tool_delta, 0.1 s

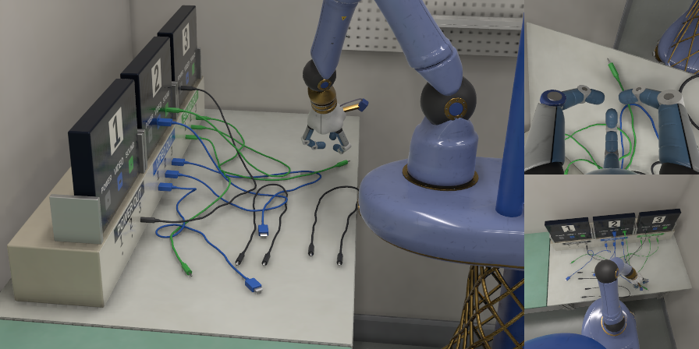R 174 774 1833, 17 87 46, -32 49 -81, 24, tips 0 -20 132, 17 10 133, -17 10 132. Base. Camera 1645, 0 42 91, 100 -1 0

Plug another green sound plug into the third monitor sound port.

R511506514505506508501t500500500i501500500m500500500 B500500500
